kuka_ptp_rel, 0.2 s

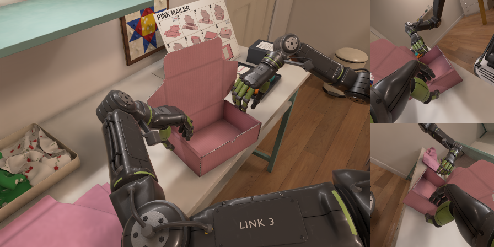R joints 30 39 -22 107 87 -78 -43, 436 -137 86, 6 25 -97, 20 95 26, 37, tips 15 21 124, 21 73 125, 4 73 125, -13 73 122, -28 74 109. L joints 65 40 -62 76 117 -80 -74, 490 139 96, -5 -24 -97, 20 95 -24, 35, tips 15 -22 124, 21 -72 125, 4 -72 125, -13 -73 121, -27 -74 109. Torso joints 341. Base. Camera 135 528 596, 50 -58 -64, -76 -65 0

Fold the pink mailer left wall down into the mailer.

R: GRIP(37.4)
R: SET_index({index_x -1.0, index_y -0.7, index_z 1.1})
L: PTP_REL {A1 -0.57, A2 -0.33, A3 -0.04, A4 -0.61, A5 -0.29, A6 0.23, A7 -0.72}
L: GRIP(35.4)
